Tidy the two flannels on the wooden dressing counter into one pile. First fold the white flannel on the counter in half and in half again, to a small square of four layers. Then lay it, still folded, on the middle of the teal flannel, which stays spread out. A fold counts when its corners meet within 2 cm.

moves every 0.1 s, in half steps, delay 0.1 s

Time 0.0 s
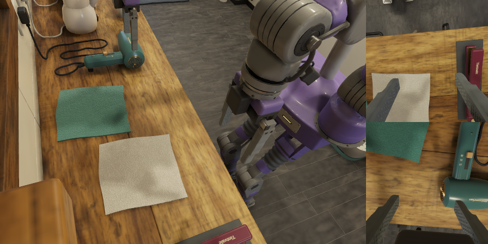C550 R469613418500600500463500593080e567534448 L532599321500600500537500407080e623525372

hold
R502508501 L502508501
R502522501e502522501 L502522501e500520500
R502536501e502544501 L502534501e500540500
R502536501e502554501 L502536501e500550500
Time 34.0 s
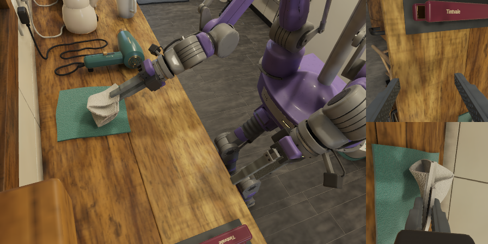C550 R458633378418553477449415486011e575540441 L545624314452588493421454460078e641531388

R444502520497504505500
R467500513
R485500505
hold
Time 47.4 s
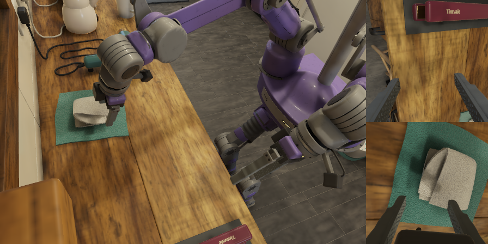C550 R457638366473594521461469587060e553567419 L545624314452588493421454460078e641531388

R497498501499500502490
R484492507492506502500
R470484515481512505471
R451476524468518507500
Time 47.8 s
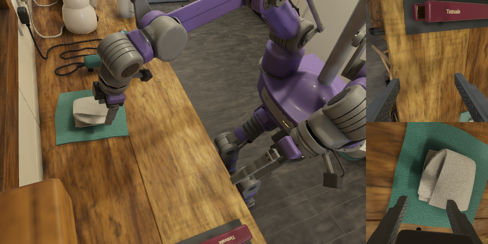C550 R456637366472594519463471588050e553566420 L545624314452588493421454460078e641531388

R439472529460522509484
R436480525463520508500
R441496517470516508500
R453518505484510504500
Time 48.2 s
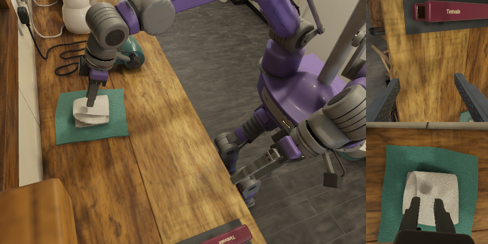C550 R442632372468595498478495598020e550563428 L545624314452588493421454460078e641531388

R466532494
R482536487
R493534484
R499530486
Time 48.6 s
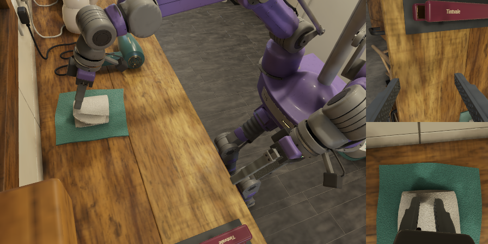C550 R436638371467594494481499598020e547568427 L545624314452588493421454460078e641531388

R502524489
R501522491
R502520492
R501512494
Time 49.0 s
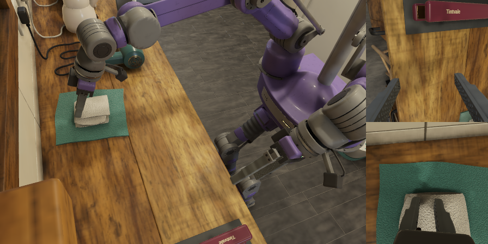C550 R436644369466594494481499598020e546571425 L545624314452588493421454460078e641531388

R501504498
hold
hold
hold
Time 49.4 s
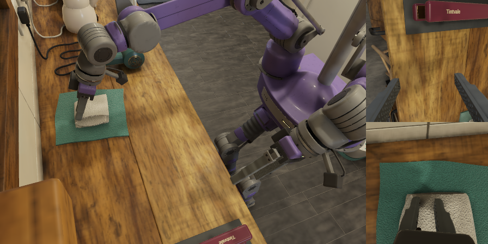C550 R437645368466594494481499598020e546571425 L545624314452588493421454460078e641531388

R500488500
R500472500
R503460502
R511454504500500500505
R520458505
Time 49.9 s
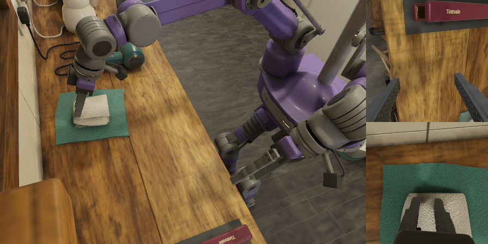C550 R437639368467594494481499598020e547569426 L545624314452588493421454460078e641531388

R527466505504498500523
R536484502513496498500
R542500499518494497521
R546512497519494495500
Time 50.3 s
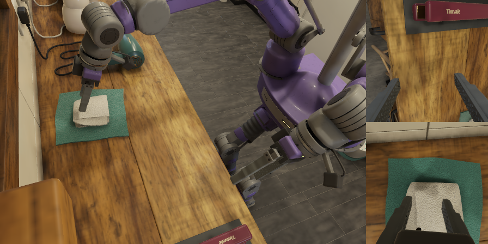C550 R444633369467595499479494598050e551564426 L545624314452588493421454460078e641531388

R545516499519494495517
R543514498518494497500
R538512499516496496500
R523508500511498497500
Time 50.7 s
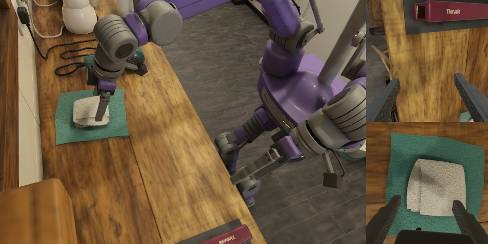C550 R453636369470595510475482595074e554562424 L545624314452588493421454460078e641531388

hold
hold
hold
R503506488499502497482
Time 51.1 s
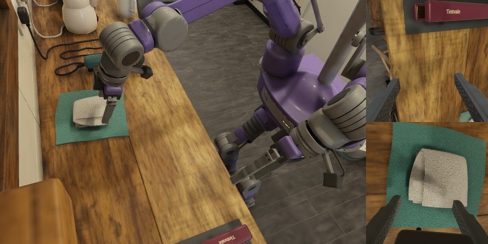C550 R455637369470595513474479594074e555562424 L545624314452588493421454460078e641531388

R505512475501506494463
R508514470502508492500
R507516472501508491460
R506516474501506491462
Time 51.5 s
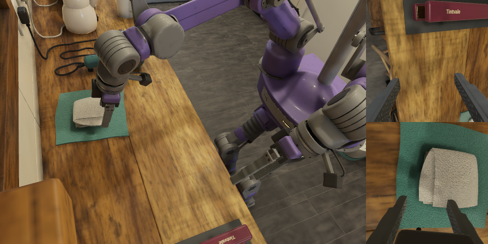C550 R456639363476596515478479595042e552569419 L545624314452588493421454460078e641531388

R506516474502506492466
R506518474501506494500
R505524480500506496500
R502530489
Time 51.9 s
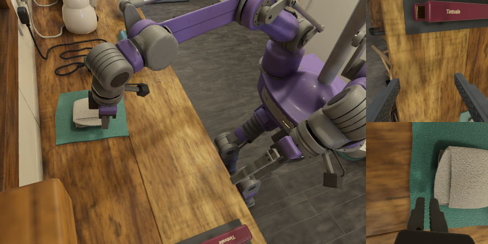C550 R457644358482597517481479596007e548578414 L545624314452588493421454460078e641531388

R500532496
R500526500
R500520500498500499503
R499510502497500498500
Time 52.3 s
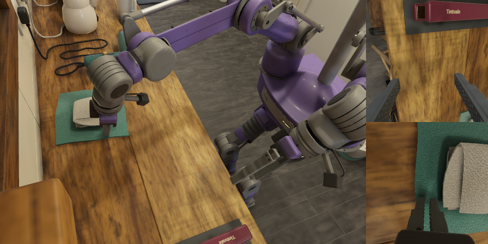C550 R458649358482597517481479596007e548579414 L545624314452588493421454460078e641531388

R498504503495500497506
R499502506494500499500
R500502504494500499504
R499502506494500499500
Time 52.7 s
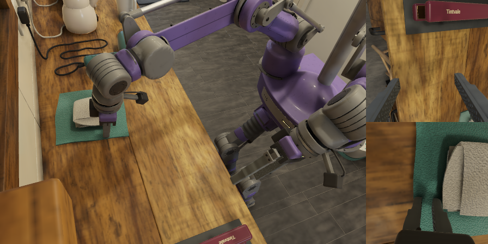C550 R457649358483598513481484597018e548577416 L545624314452588493421454460078e641531388

R500502504494500499504
R499502506494500499500
R497502505496500500504
R497502505497500498500
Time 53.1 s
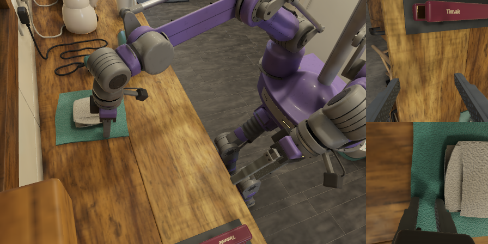C550 R457650359484598509481488597026e548574418 L545624314452588493421454460078e641531388

R500502504497500498504
R499502506
hold
hold
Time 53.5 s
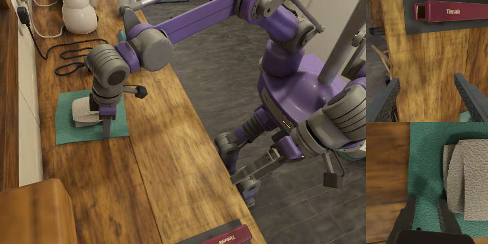C550 R457650360485599507481490598030e548573419 L545624314452588493421454460078e641531388

R499502502500500500500
hold
hold
hold
R501492498
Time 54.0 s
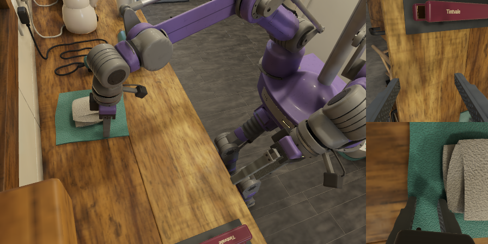C550 R457650360485599506481491598030e548573419 L545624314452588493421454460078e641531388

R500482496
R500468496
R501456498499500502509
R499458506502498504500
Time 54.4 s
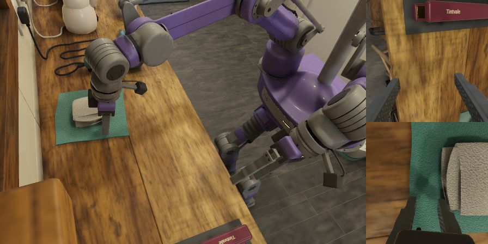C550 R457645360485599507481491598030e548573419 L545624314452588493421454460078e641531388

R496466514505494508527
R493476524507492511500
R493484531508492514522
R493490535510490515500
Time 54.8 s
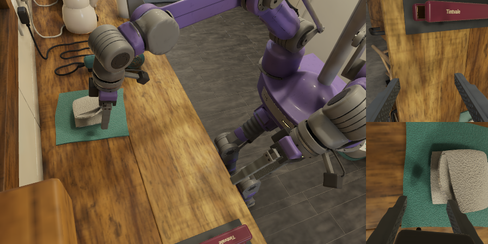C550 R456638364477597510477485596071e552566422 L545624314452588493421454460078e641531388

R492490533511490513500
R495494520
hold
hold
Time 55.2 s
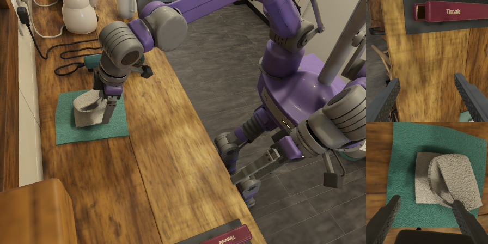C550 R455637369471595513474479594074e555562424 L545624314452588493421454460078e641531388

hold
hold
R504500486
R505502473
R506504466
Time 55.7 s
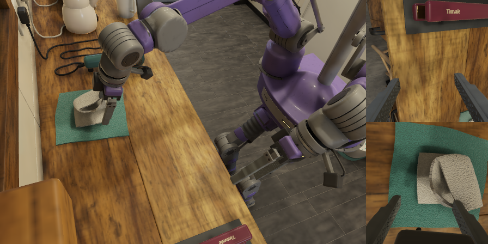C550 R455637366471595513474479594074e554563422 L545624314452588493421454460078e641531388

R506504466
R507504465
R507504465
R507506465
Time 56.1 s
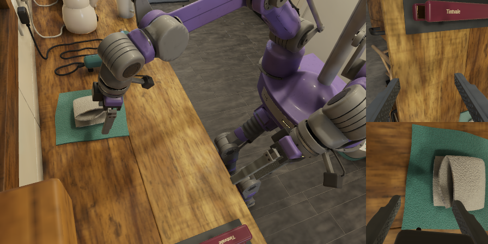C550 R457637359471595513474479594074e553567419 L545624314452588493421454460078e641531388

R507506465
R509508466499500502500
R508508467
R506508466
